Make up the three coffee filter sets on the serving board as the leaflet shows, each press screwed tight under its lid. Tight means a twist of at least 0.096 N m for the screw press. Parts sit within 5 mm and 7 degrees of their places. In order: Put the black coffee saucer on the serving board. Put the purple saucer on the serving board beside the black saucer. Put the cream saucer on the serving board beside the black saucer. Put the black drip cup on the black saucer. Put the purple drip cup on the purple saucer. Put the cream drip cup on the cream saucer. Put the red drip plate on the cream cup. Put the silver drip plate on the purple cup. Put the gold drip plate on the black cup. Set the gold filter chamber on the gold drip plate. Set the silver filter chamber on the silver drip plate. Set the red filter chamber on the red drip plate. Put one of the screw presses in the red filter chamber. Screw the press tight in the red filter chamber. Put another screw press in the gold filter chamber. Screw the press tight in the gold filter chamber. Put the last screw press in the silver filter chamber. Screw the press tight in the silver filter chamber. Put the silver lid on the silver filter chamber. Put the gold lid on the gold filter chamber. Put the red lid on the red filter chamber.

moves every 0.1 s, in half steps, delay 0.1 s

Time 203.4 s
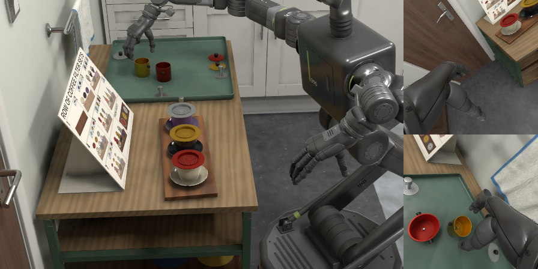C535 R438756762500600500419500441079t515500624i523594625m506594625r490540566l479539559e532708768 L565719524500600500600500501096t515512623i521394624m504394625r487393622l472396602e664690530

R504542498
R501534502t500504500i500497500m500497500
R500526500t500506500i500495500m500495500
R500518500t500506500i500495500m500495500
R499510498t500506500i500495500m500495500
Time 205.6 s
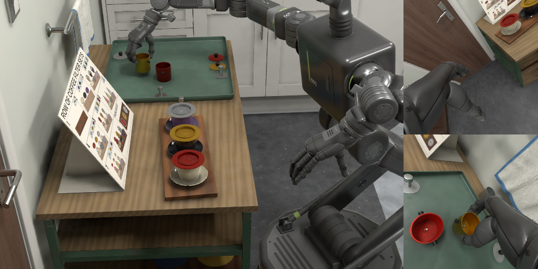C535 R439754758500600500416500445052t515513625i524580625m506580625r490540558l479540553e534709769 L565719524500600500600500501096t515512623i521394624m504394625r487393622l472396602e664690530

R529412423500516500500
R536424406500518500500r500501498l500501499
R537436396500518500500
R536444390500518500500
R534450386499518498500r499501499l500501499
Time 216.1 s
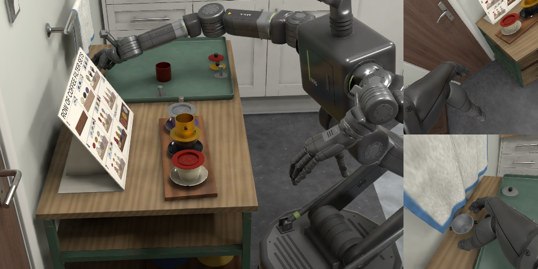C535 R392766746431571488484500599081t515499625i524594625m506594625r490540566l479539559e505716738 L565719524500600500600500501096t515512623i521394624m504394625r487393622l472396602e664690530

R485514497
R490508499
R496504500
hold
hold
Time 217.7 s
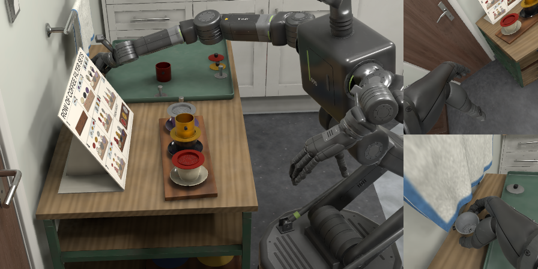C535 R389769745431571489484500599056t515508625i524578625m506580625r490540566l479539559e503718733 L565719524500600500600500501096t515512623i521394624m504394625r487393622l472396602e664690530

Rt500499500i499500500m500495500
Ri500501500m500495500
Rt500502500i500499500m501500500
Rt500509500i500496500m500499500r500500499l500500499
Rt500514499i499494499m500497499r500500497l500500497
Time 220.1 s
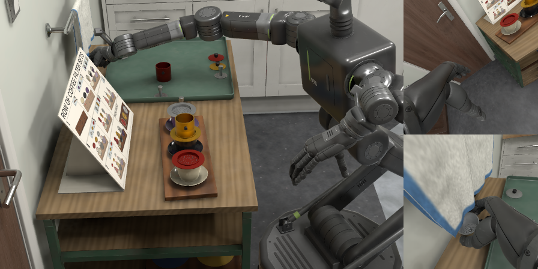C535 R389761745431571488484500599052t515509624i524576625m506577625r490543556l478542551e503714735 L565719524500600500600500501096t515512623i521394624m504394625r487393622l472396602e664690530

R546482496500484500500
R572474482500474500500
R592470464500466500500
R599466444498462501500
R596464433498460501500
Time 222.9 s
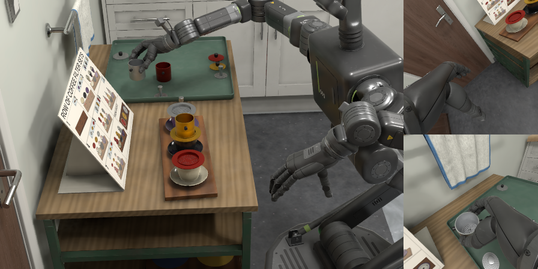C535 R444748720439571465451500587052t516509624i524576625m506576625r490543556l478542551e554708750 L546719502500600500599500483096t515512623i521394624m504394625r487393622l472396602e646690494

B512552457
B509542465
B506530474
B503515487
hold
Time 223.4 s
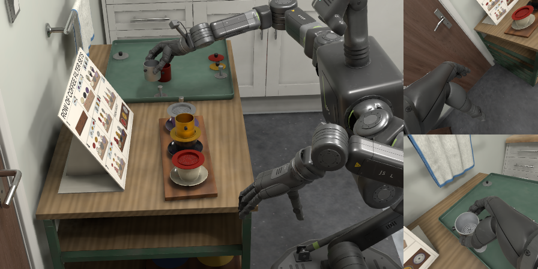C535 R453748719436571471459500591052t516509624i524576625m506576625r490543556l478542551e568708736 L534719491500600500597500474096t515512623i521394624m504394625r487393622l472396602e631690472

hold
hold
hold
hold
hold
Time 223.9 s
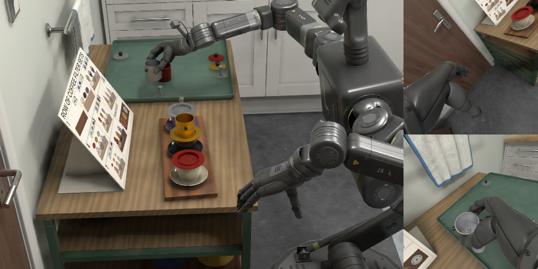C535 R453748720436571471459500591052t516509624i524576625m506576625r490543556l478542551e568708736 L534719492500600500597500474096t515512623i521394624m504394625r487393622l472396602e631690472

hold
hold
R512490475500490500500
R523480449500480500500t500513499
R533472421500470500500
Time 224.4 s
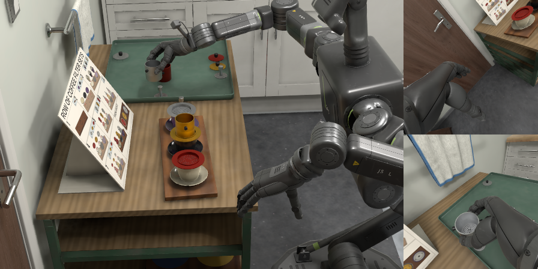C535 R455746713438571466452500588052t516509624i524576625m506576625r490543556l478542551e569708737 L534719492500600500597500474096t515512623i521394624m504394625r487393622l472396602e631690472

R538470409500466500500
R543468398500462500500
R546466391500460500500
R547468389500458500500
R547472389500458500500
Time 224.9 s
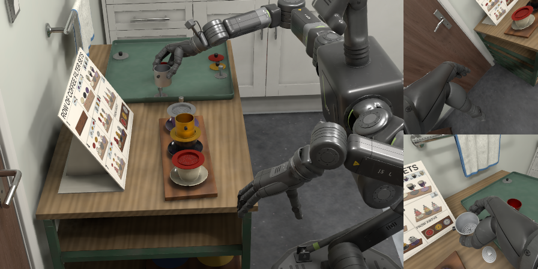C535 R465740690450571451429500571052t516509624i524576625m506576625r490543556l478542551e574708738 L534719492500600500597500474096t515512623i521394624m504394625r487393622l472396602e631690472

R547480393500460500500
R547488397497462499500
R544502404497464499500
R538514414499466498500
R528526435500472500500
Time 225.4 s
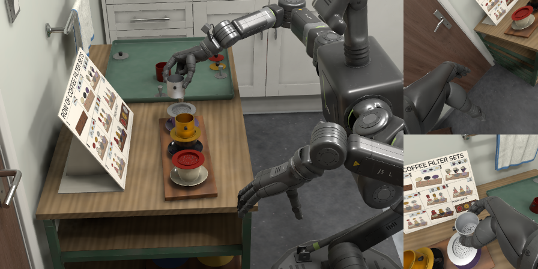C535 R476738666468571438411500546052t516509624i524576625m506576625r490543556l478542551e572708737 L534719492500600500597500474096t515512623i521394624m504394625r487393622l472396602e631690472

R517532459500480500500
R508526482500488500500
hold
hold
hold
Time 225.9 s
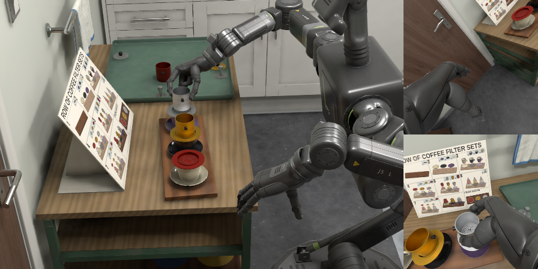C535 R479743660474571435407500537052t516509624i524576625m506576625r490543556l478542551e572708737 L534719492500600500597500474096t515512623i521394624m504394625r487393622l472396602e631690472

R496508502
R493520504500498500500
R495524503
R498518501e498496501
R501512497
R501508497
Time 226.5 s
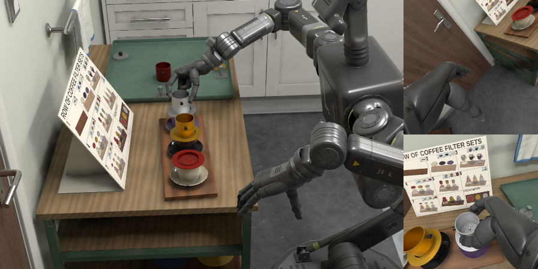C535 R478747661475571435407500537052t516509624i524576625m506576625r490543556l478542551e571708737 L534719492500600500597500474096t515512623i521394624m504394625r487393622l472396602e631690472

hold
R503502501
hold
hold
hold
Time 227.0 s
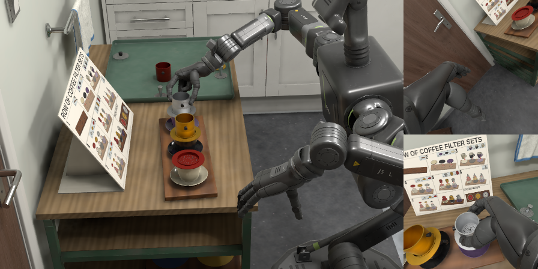C535 R478748660474571435407500537053t516509624i524576626m506577625r490543556l478542551e571708737 L534719492500600500597500474096t515512623i521394624m504394625r487393622l472396602e631690472

Rt500506500i500496500m500497500
R498500501t500499500i500499500m500499500
Ri500501500m500501500
Rt500499500i500502500m500502500
Rt500499500i500503500m500503500
R501496502t500498500i500503500m500503500
R506480515t500493500i500512500m500511500r500499504l500499502
R511458533t499489500i499516500m500515500l501497503
R509436554506498499500t499493500r500498507l501498505
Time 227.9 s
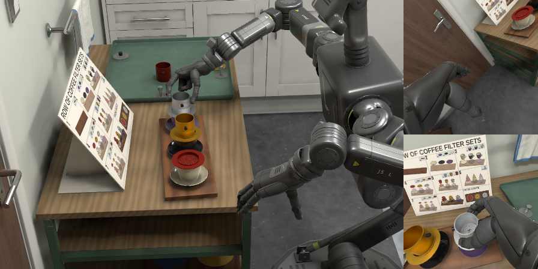C535 R479745663475571435407500537072t516501625i524588626m506588625r490542559l478540553e574708738 L534719492500600500597500474096t515512623i521394624m504394625r487393622l472396602e631690472

R501424570512494496500t499498500r500500504l500499503
R487440591519488492500t500502500r500501503l500500502
R473462610525484491500r500500502l500500502
R465488621529482491500r500500502
R464500619529482491500
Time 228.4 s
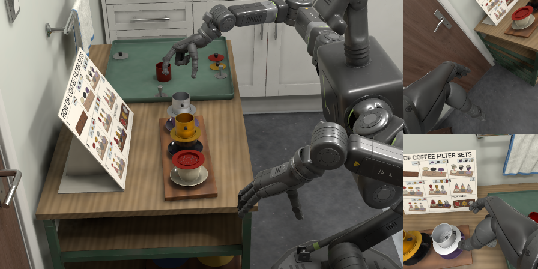C535 R475734689486583447404500527080t515499625i523595626m506594625r490542564l478539558e578707739 L534719492500600500597500474096t515512623i521394624m504394625r487393622l472396602e631690472

R464508619530484493500r500499501l501500502
R463510617530484493500r500499501
R463516617531484495500
R463522617531484495500r500499501e461490491
R465530616530484497500
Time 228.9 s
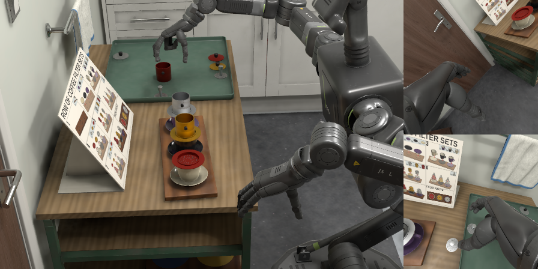C535 R467738718497594467401501513080t515499625i523595626m506594625r490540566l479539559e571706737 L534719492500600500597500474096t515512623i521394624m504394625r487393622l472396602e631690472

R466534614531484499500
R469542612531484499500
R470546609531484499500
R472550599530484500500
R476550583528486501500
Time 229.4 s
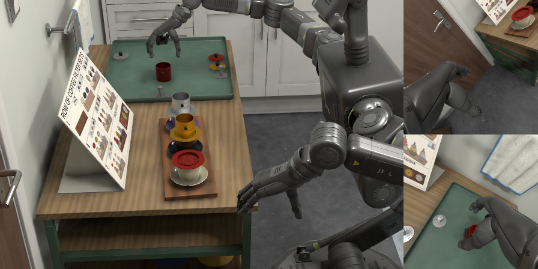C535 R460749744501599490400501500080t515499625i523595626m506594625r490540566l479539559e560706733 L534719492500600500597500474096t515512623i521394624m504394625r487393622l472396602e631690472

R483548557523490501500
R491542534519492501500
R496526514
R500510504
hold
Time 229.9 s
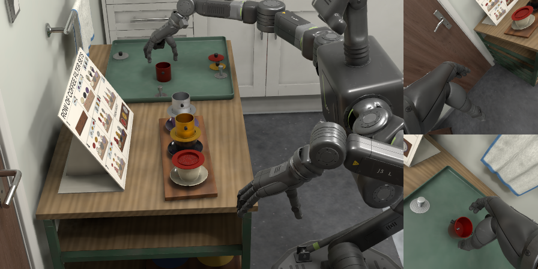C535 R458756751500600500400500495080t515499625i523595626m506594625r490540566l479539559e556708731 L534719492500600500597500474096t515512623i521394624m504394625r487393622l472396602e631690472

R502498499
hold
R503510501
R504528503e501502502
R504542503
R503540501
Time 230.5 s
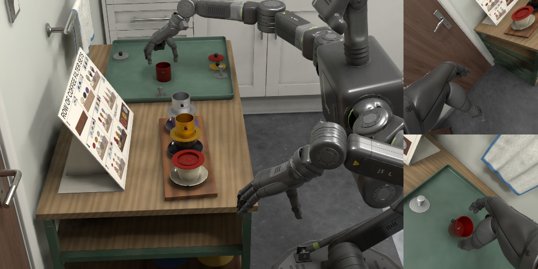C535 R459760751500600500400500495080t515499625i523595626m506594625r490540566l479539559e556709731 L534719492500600500597500474096t515512623i521394624m504394625r487393622l472396602e631690472

R502530499t500504500i500496500m500495500
R502520499
R502512499t500504500i500496500m500495500
Rt500504500i500496500m500495500
R502502499t500504500i500496500m500495500
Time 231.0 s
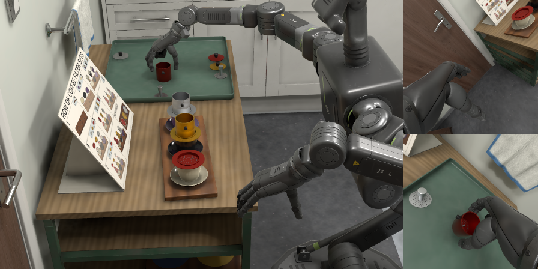C535 R459766752500600500400500495071t515504625i523590626m506588625r490540566l479539559e556710731 L534719492500600500597500474096t515512623i521394624m504394625r487393622l472396602e631690472

Rt500504500i500496500m500495500
Rt500504500i500496500m500495500
Rt500504500i500496500m500495500
Rt500504500i500496500m500495500
Rt500504500i500496500m500495500
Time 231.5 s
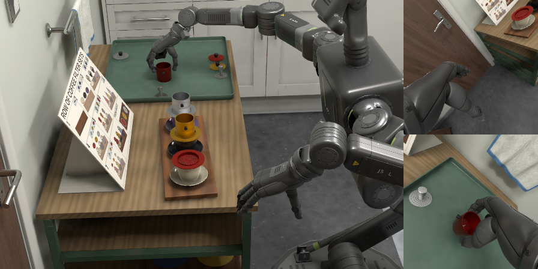C535 R459767752500600500400500495058t515510625i523584626m506581625r490540566l479539559e556711731 L534719492500600500597500474096t515512623i521394624m504394625r487393622l472396602e631690472

Rt500504500i500495500m500495500
Rt500499500i500495500m500501500
Ri500495500m500501500
Rt499500500i501500500m500499500
Rt500506500i500499500m500496500r500500499
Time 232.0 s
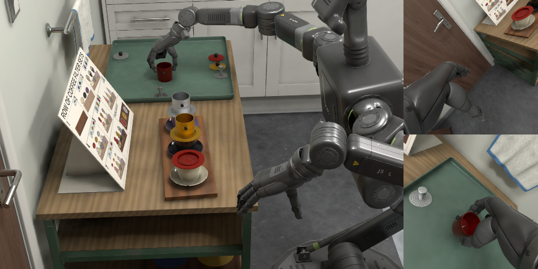C535 R459767752500600500400500495056t515509625i523578626m506580626r490540566l479539559e556711731 L534719492500600500597500474096t515512623i521394624m504394625r487393622l472396602e631690472

R501494497t501512499i500497499m500494499r500500497l500500498
R502476495t501514499i499494499m500494498
R503452489t501512499r500500497l501500497
R506424474t501512499i499493500m500493499r500500497l501501497
R510410451500498500500m500493499
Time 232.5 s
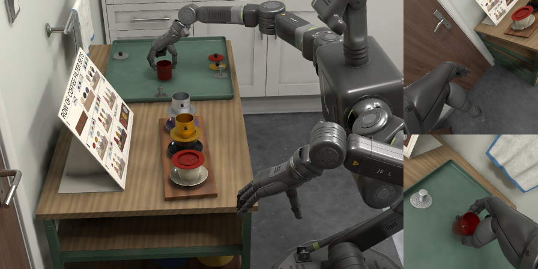C535 R459759750500600500400500495052t515511624i524578625m506579625r490540562l479539556e558708732 L534719492500600500597500474096t515512623i521394624m504394625r487393622l472396602e631690472

R513408427r500500497l500500498
R515418410i500494499r500500497l500500498
R517430400500498500500
R518438397t500513499r500501497l500501498e514484506
R517444393499498498500e505480502
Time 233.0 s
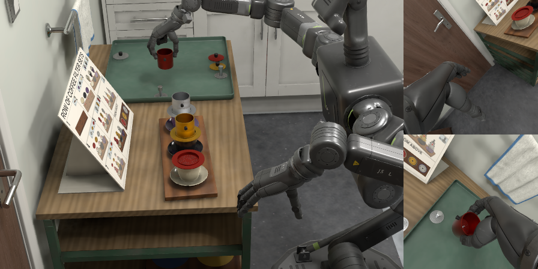C535 R462742731500600500400500494052t515511625i524578625m506578625r490540559l479540553e564704735 L534719492500600500597500474096t515512623i521394624m504394625r487393622l472396602e631690472

R519450388499498498500
R519458383r500501499l500501499
R520464380
R521466382500496500500
R523468383r500501499l500501499
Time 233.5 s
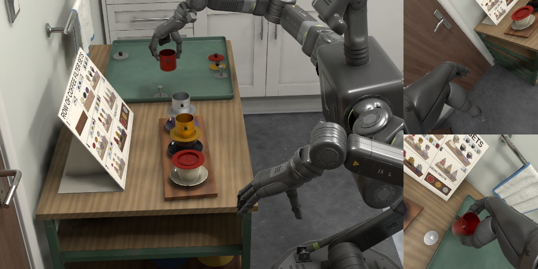C535 R467731702500600500400500493052t515511625i524578625m506578625r490541557l478541552e562701733 L534719492500600500597500474096t515512623i521394624m504394625r487393622l472396602e631690472

R521466382
R518468381497498499500e459472479
R515472381e452470469
R515476381499498498500
R516482378
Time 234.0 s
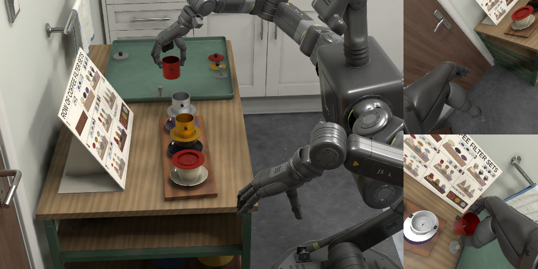C535 R472724673500600500400500491052t515511625i524578625m506578625r490542556l478542551e552696728 L534719492500600500597500474096t515512623i521394624m504394625r487393622l472396602e631690472

R517488380500498500500
R521492378500496500500e442470452
R522496377
R524498376
R526500375498498501500
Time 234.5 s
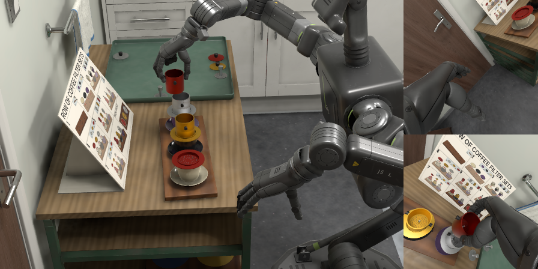C535 R476723643500600500401500489052t515511625i524578625m506578625r490542556l478542551e537689715 L534719492500600500597500474096t515512623i521394624m504394625r487393622l472396602e631690472

R525502378e441476425
R523504379e444474417
R523508379500498500500e446476409
R521510379e450480402
R524524380500498500500e453488396
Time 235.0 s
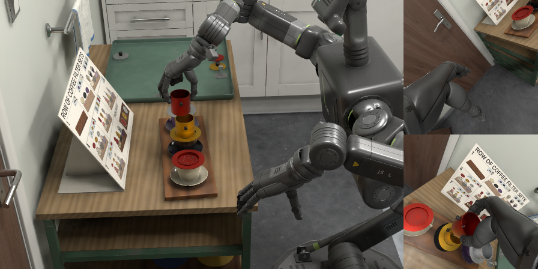C535 R481724617500600500401500488052t515511625i524578625m506578625r490542556l478542551e524684694 L534719492500600500597500474096t515512623i521394624m504394625r487393622l472396602e631690472

R525540387499498498500t502513499r499501500e458504400
R523554404e465514410
R517560425498498501500
R508560455
R503552476498498501500
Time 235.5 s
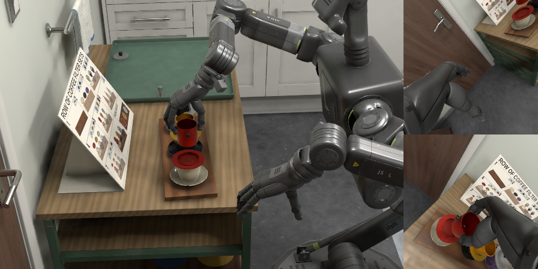C535 R486737592500600500401500486052t516511625i524578625m506578625r490543556l478542551e516687675 L534719492500600500597500474096t515512623i521394624m504394625r487393622l472396602e631690472

R501532493
hold
hold
hold
hold
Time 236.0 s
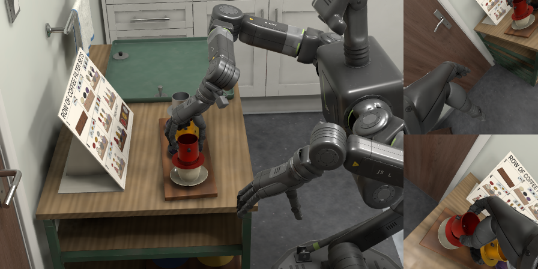C535 R486741591500600500401500486052t516511625i524578625m506578625r490543556l478542551e515690674 L534719492500600500597500474096t515512623i521394624m504394625r487393622l472396602e631690472

R501498502
hold
R502498504t500513499
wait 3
R501510506
R503522510500498500500
R503528510
R501520506
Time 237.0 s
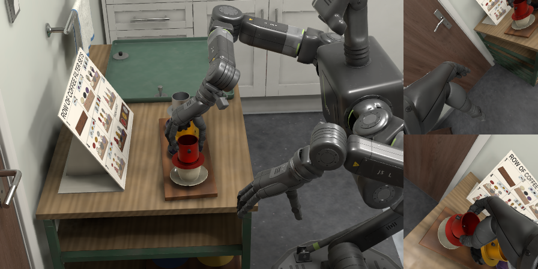C535 R486744592501600500401500485052t516511625i524578625m506578625r490543556l478542551e515692675 L534719492500600500597500474096t515512623i521394624m504394625r487393622l472396602e631690472

R500512504
R502510504
hold
hold
hold
R501498502
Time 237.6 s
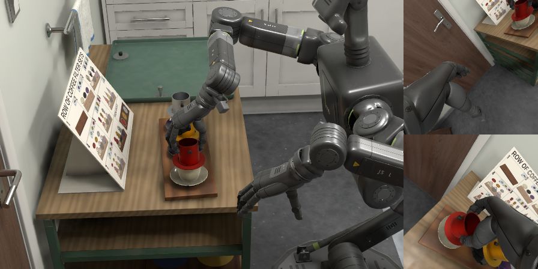C535 R486746592500600499401500485052t515511625i524578625m506578625r490543556l478542551e515693676 L534719492500600500597500474096t515512623i521394624m504394625r487393622l472396602e631690472

R501490502
R503484501
R503480501e503484501
hold
hold
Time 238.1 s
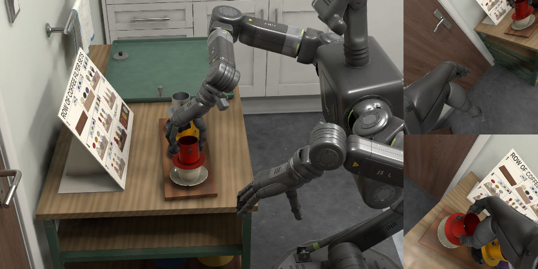C535 R486744592500600500401500485052t515511625i524578625m506578625r490543556l478542551e515691676 L534719492500600500597500474096t515512623i521394624m504394625r487393622l472396602e631690472

hold
R501496502
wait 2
R503500501505500502500
R502504499508500502500
R501506497512500505500
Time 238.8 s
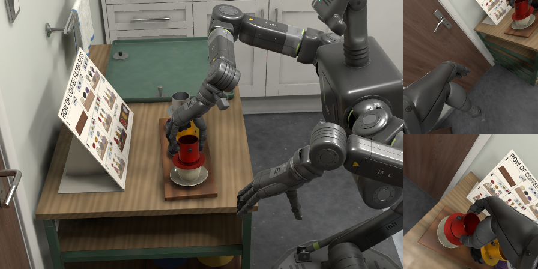C535 R486744592500600502401500485052t515511625i524578625m506578625r490543556l478542551e515690674 L534719492500600500597500474096t515512623i521394624m504394625r487393622l472396602e631690472

R501508497512500505500
hold
hold
hold
R501498502503498501500
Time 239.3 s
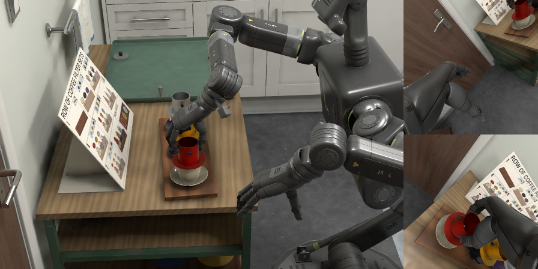C535 R486745592498600508401499485052t515511625i524578625m506578625r490543556l478542551e515689671 L534719492500600500597500474096t515512623i521394624m504394625r487393622l472396602e631690472

R501500502
R501502502
R501502502
R502504504
R502504504
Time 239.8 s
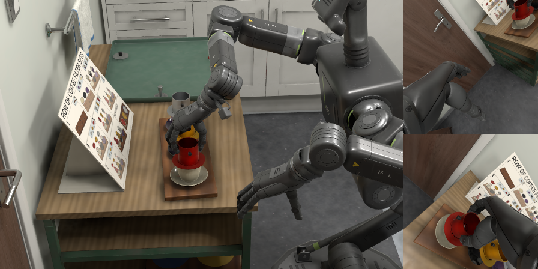C535 R486746592497600509401499484052t515511625i524578625m506578625r490543556l478542551e514690671 L534719492500600500597500474096t515512623i521394624m504394625r487393622l472396602e631690472

R502506504
R503506501
hold
hold
hold
R501500502501502502500t501507500i499497500m500497500
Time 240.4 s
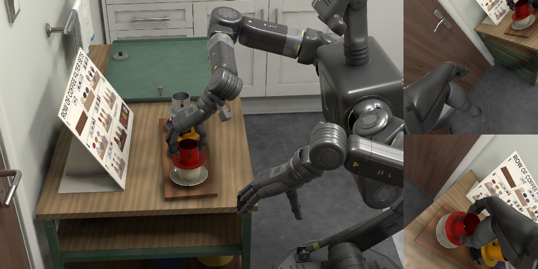C535 R486747592497600509401499484052t515511625i524578625m506578625r490543556l478542551e514690671 L534719492500600500597500474096t515512623i521394624m504394625r487393622l472396602e631690472

R501498502t499500500i500499500m500499500
Rt500499500i500501500m500501500
Rt500498500i500502500m500502500
Rt501498500i500503500m500503500
R502494504t500497500i500503500m500503500
R504474503t500493500i500510500m500509500r500499504l501498502
